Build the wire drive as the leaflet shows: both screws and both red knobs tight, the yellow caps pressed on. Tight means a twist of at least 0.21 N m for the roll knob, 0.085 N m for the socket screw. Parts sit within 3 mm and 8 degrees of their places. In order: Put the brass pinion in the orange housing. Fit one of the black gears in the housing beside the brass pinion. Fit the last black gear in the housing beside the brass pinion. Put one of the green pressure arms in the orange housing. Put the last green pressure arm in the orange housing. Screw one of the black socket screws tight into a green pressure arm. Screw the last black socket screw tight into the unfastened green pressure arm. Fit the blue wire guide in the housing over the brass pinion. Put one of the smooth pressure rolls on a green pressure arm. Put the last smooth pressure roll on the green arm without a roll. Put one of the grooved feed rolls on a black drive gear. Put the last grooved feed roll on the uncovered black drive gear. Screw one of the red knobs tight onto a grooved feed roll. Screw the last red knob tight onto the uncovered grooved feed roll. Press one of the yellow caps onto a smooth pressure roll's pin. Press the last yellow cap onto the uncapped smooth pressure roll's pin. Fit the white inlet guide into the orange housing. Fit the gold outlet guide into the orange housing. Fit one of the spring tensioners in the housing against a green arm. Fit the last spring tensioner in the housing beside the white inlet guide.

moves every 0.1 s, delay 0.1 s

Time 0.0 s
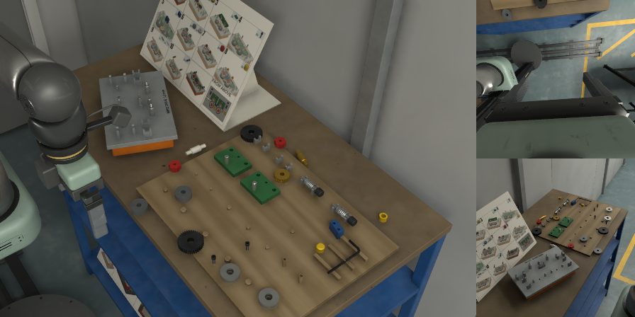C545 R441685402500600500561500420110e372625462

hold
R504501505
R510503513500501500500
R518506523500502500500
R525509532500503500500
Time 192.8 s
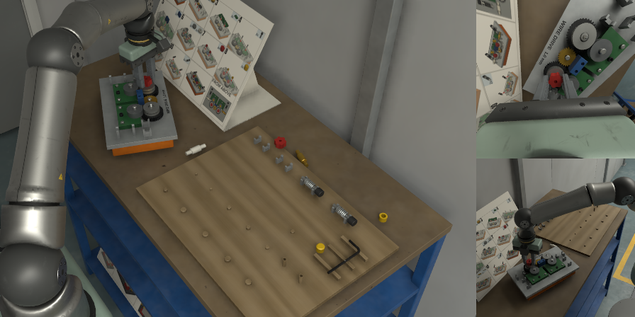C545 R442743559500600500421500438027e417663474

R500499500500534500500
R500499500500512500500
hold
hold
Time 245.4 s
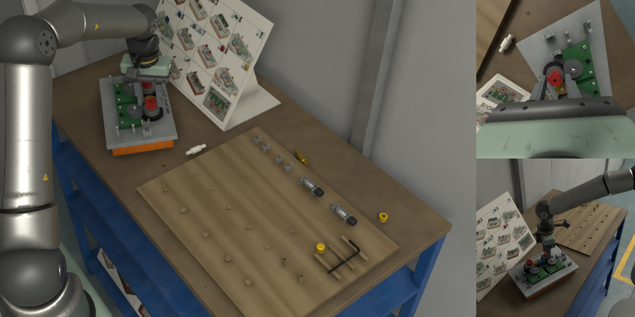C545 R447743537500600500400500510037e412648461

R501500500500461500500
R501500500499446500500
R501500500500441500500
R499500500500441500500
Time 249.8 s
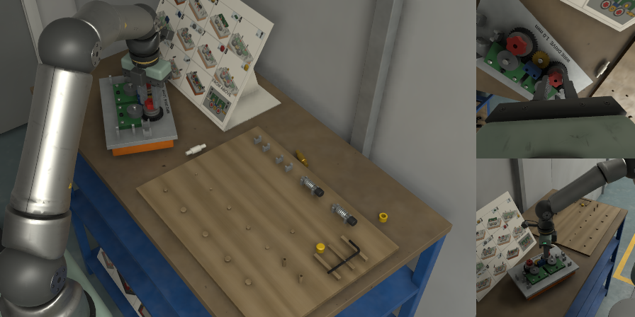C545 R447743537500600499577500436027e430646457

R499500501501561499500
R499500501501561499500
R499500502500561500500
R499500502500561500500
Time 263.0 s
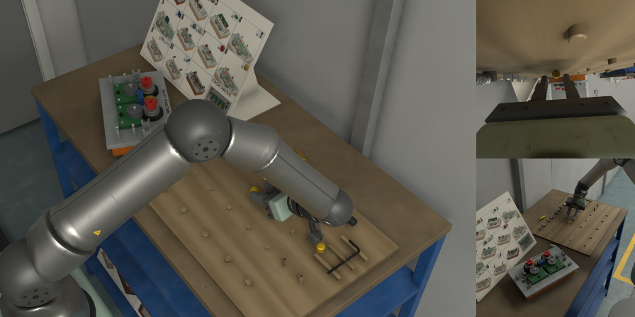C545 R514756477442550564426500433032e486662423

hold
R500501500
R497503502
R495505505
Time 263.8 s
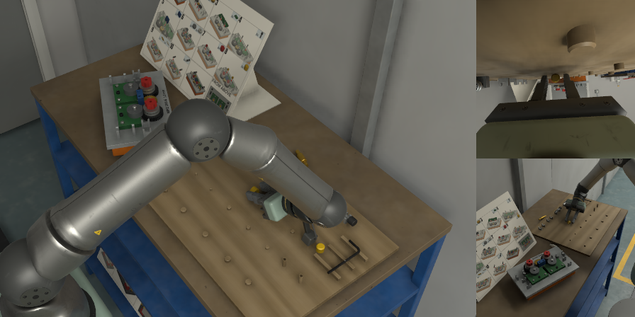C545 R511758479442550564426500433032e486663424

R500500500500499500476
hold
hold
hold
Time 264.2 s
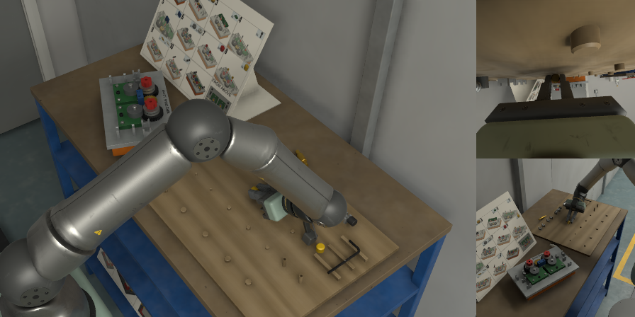C545 R511758479442550564426500433016e486663425

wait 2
R500489500
R498478501500500499500
R490473508499500495500
R481474516498499490500
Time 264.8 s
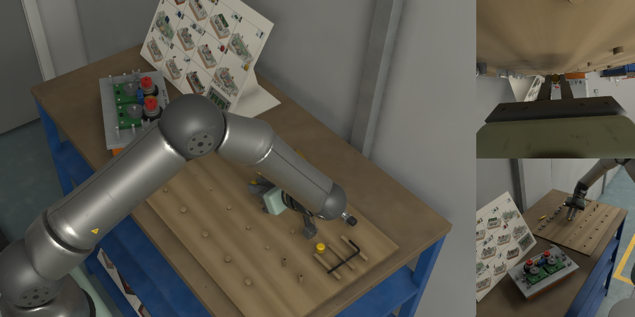C545 R509751481443552564426502433016e481657424

R472480522496497485500
R467488525495497481500
R463491529494497479500
R462490530492496478500
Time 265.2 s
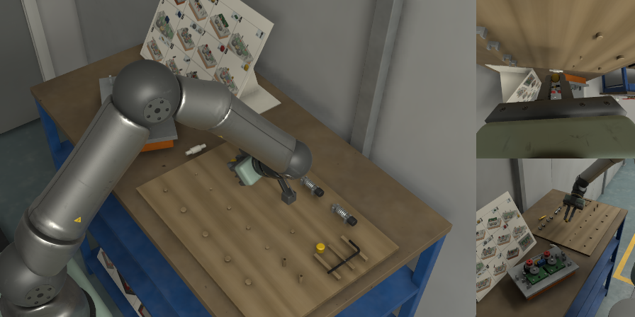C545 R495744492457570558431517429016e462642426

R463488529490496476500
R464485528488496475500
R463484527487495475500
R464486528487495476500
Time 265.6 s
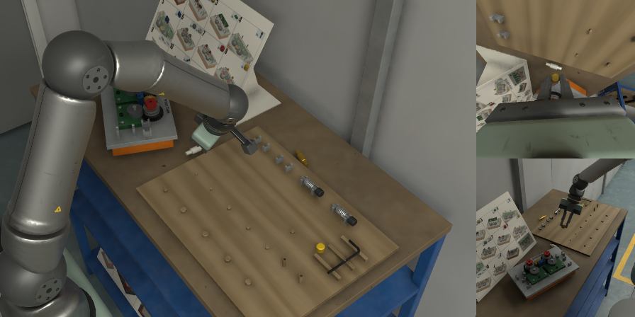C545 R479738504484589542445527421016e438632427

R464491528486495477500
R464495528484494477500
R463499529483494477500
R463500529483494478500e462511535
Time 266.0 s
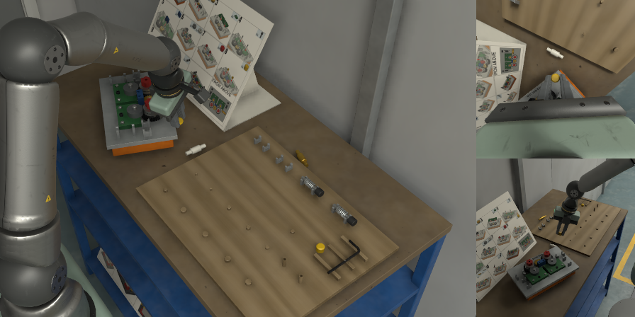C545 R462735516514597521462524411016e422631434

R462500529483494480500
R460500530483494482500
R462502529483494484500
R464503527484494486500
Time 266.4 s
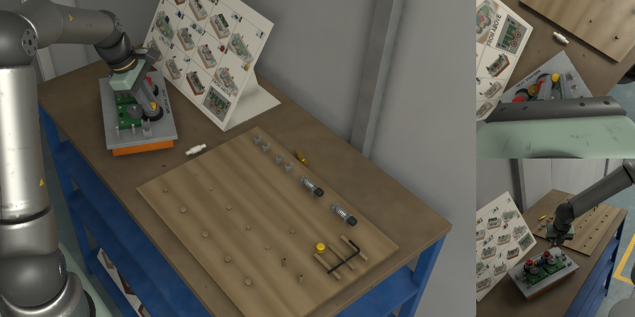C545 R447735527537593502475512404016e410637446

R473507519489495490500
R484511511494497494500
R494508505497499498500
hold
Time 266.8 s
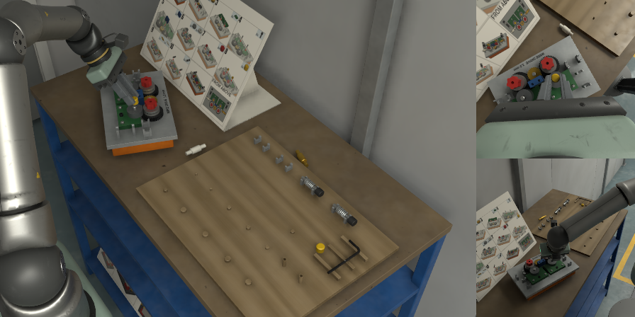C545 R437739535549587491481500402016e400648459

hold
hold
hold
R500502499
R500504499
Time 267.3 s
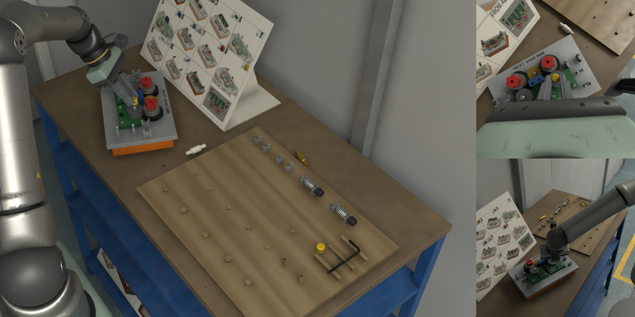C545 R437739535549587491481500402016e400648460

R500505499
R500505500
R500505500
R500505500
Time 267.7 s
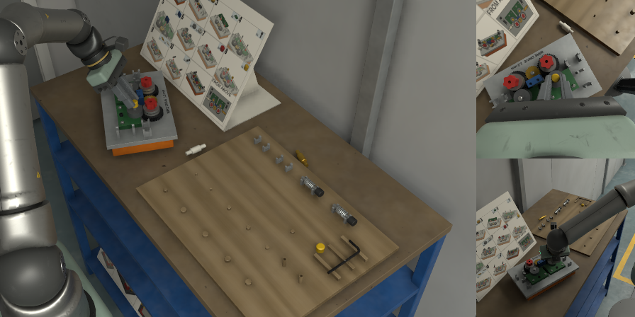C545 R437741535549587490481500402016e400649460

R500504500
R500500500
hold
hold
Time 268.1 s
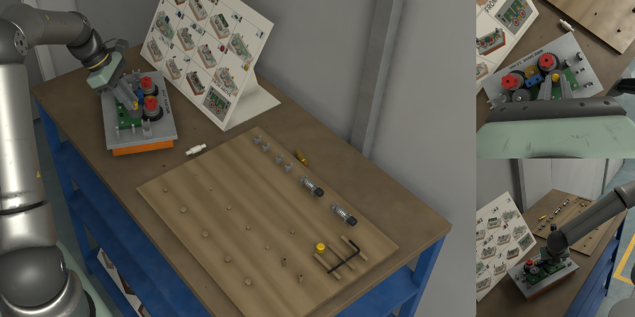C545 R437742535549587490481500402016e400649460

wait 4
R500501500
R500503500
R500504500
hold
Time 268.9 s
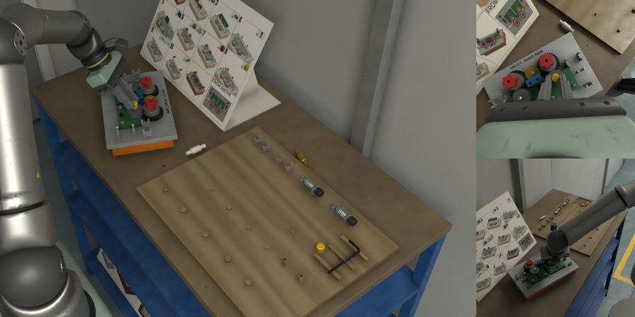C545 R437742535549587491481500402016e400649460

R501501500
R501502500
R500503500
R500503500
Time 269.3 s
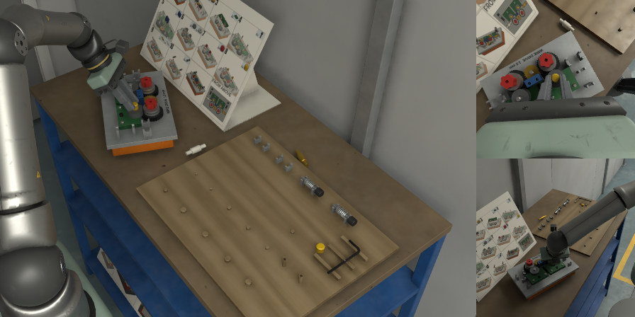C545 R437743535549587491481500402016e400649461

R500504500
hold
hold
R501503500500500500500
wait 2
R501504499
R500504499
R500503499
R500503500
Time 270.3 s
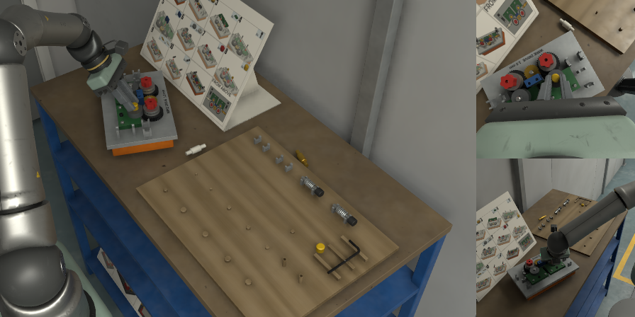C545 R437743535549587491481500402016e399649461

R499504500
R500504501
R500503501
R500503502
R501504502
R502504501
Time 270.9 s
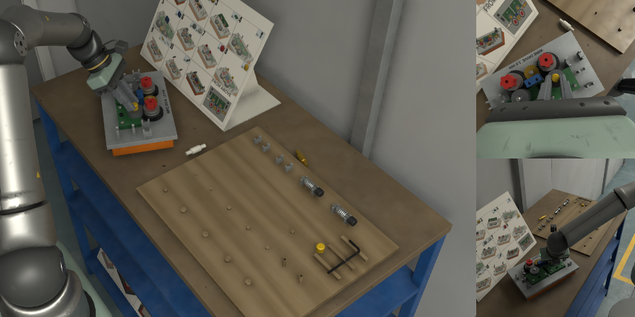C545 R437743535549586490481500402016e399650461

R502503502
R502503501
R503503501
R503504500
R503503499
hold
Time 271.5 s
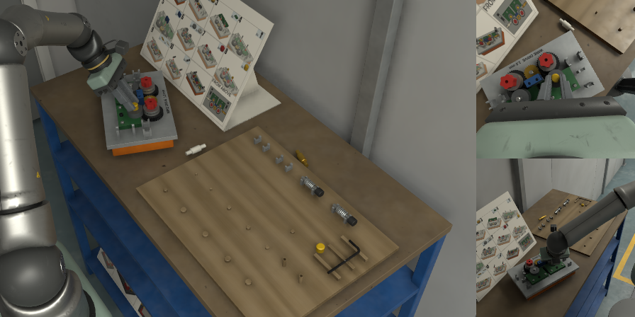C545 R437743535549587491481500402016e400649461

R503504498
R502504498
R501504497
hold
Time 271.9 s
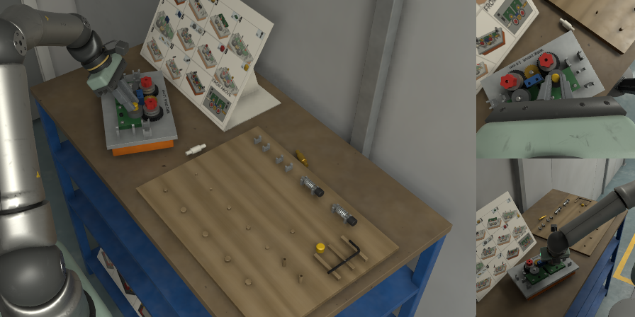C545 R437743534549587491481501402016e399649460

R501503498
R500503499
R499504499
R499504500
R499504501
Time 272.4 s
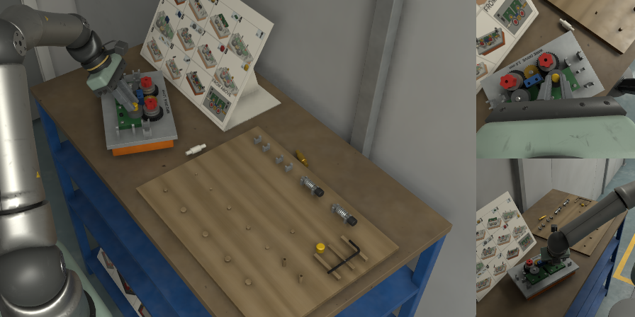C545 R437743534550586491481501402016e399649461

R499503502
R499504502
R500504502
R500504503
R501503503
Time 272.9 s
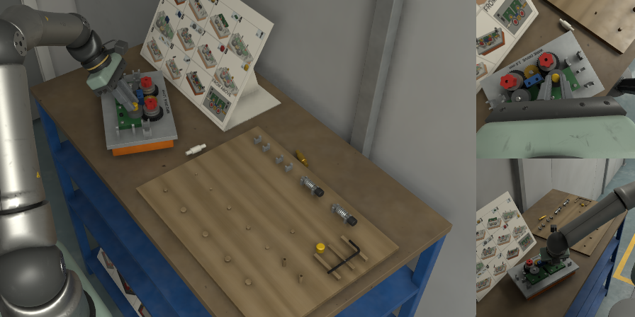C545 R437743535549586490481500402016e399650461

R502503503
hold
R503504503
R504503503
R504503502
R504504501
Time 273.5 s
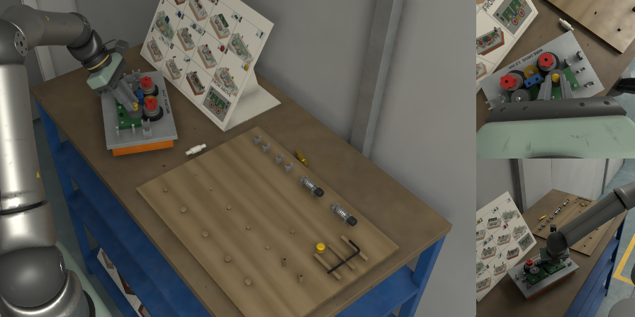C545 R437743535549587490481499402016e400650461

R503504500501501499500
R501503499500502499500
R500503498500502500500
R500504497
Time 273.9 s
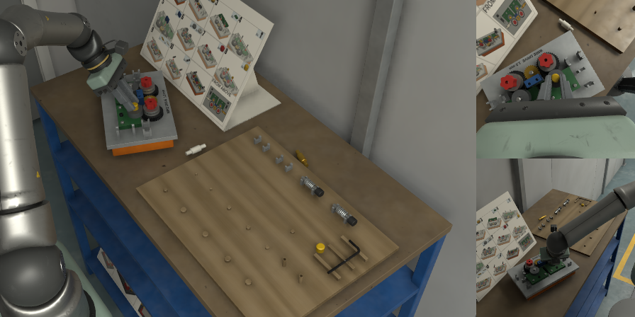C545 R437743535549586490479500402016e399650461

R499504498
hold
hold
R499504497
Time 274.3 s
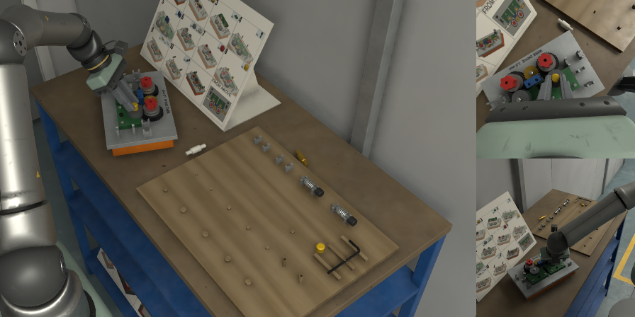C545 R437743534549586490479501402016e399649461

hold
R498504496
R497503496
R496504495
R496504496
R497504498499500500500
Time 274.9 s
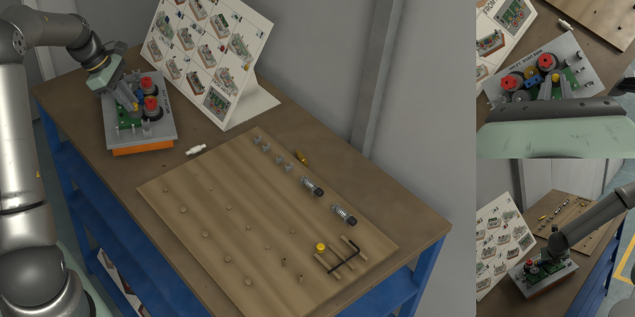C545 R437743534550586491479502402016e399649460

R498505499
R499505500500500499500
R500506500
R500506501501499499500
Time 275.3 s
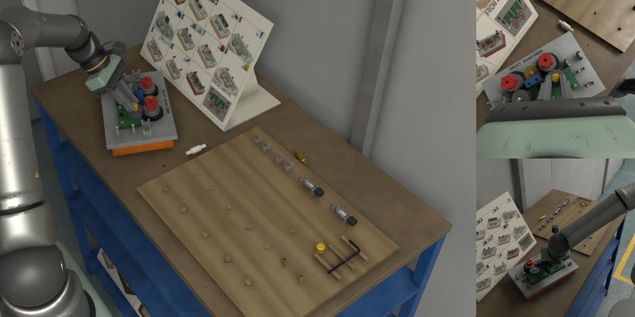C545 R437743534552585491479502402016e398650461

R500507501500499499500
R501508500500500499500
R501508500500500499500
R500500501500500500500
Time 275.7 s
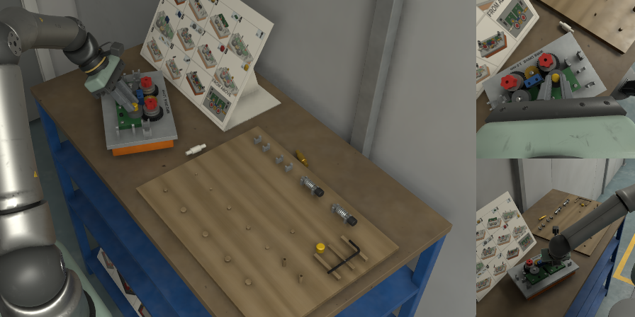C545 R437743535554584492480504402016e397650461

hold
hold
hold
hold
R500500501500500500510
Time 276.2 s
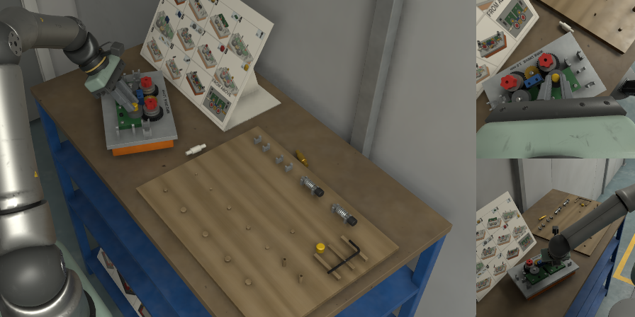C545 R437743535553584491480503402016e397650461

R500500501500500500509
hold
hold
R500499499
R497492499500499500500
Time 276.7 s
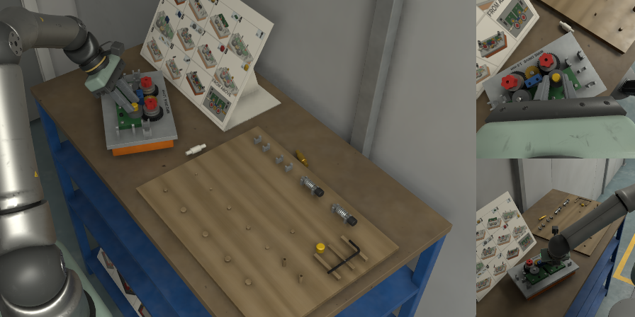C545 R437743535553584491480503402025e397650461

R496484496500498501500
R506484487499497503500
R522489477497495505507
R532494470497493506500
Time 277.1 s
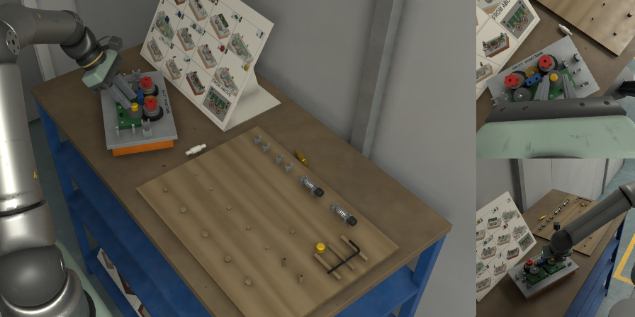C545 R437738532552585492482502402025e399646457

R536497468497493506500
R538499467497493506500
R539500467497493506500
R538500466497492506500
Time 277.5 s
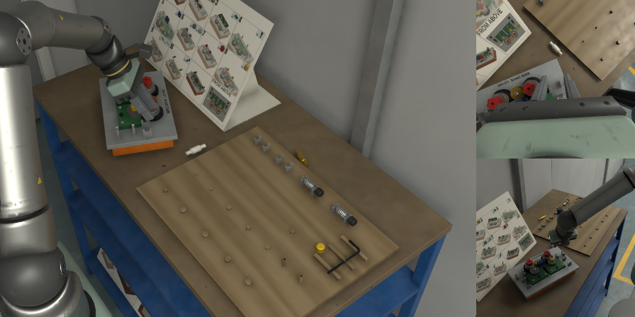C545 R455736517544590494495496400032e411636445

R538500467497492506500
R538500467497492506500
R538501467498492506500
R539501467498492506500
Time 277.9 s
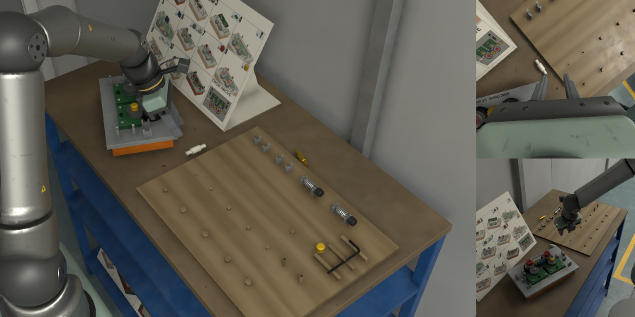C545 R472736502536593495508491401032e420632436

R539501467498492506500
R538502467498492506500
R538503467498492506500
R539506467498492506500
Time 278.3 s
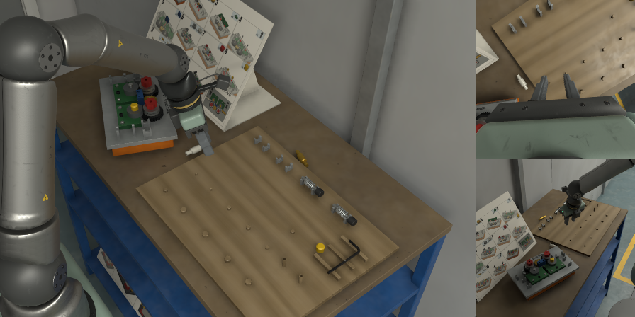C545 R487737490529596496519490402032e426630431

R538508467499492506500
R538508467499492506500
R538508467499492506500
R538508467499492506500
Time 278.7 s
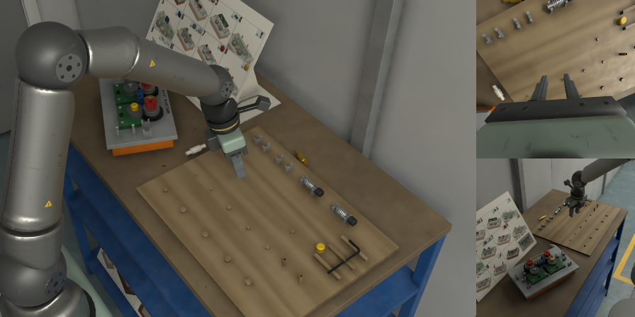C545 R504740475520598497532491406032e435631428

R538507467500491506500
R538505467500491505500
R539504467500491505500
R538503468500491505500
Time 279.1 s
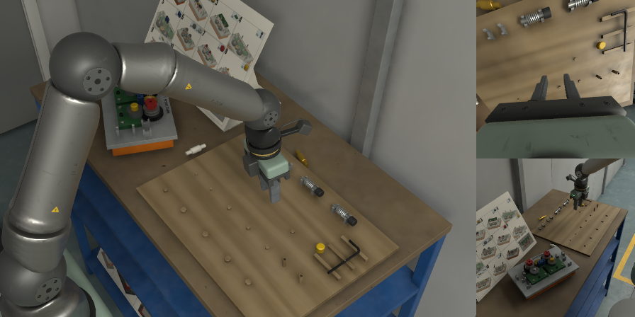C545 R521743461512599499545494411032e448634426

R539503467500492505500
R537503468500492505500
R533504471500493505500
R524507479500495503500
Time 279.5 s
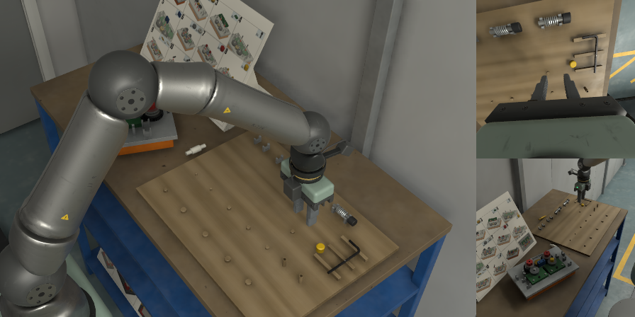C545 R540744445503600500557498418032e465642422

R514509488500496502500
R506506495
hold
hold
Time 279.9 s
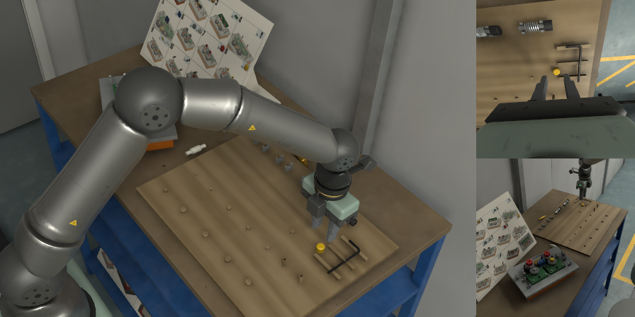C545 R545747441500600500561500421032e469645421

R500500500
R500502500
R499510499
R498518498500501500500
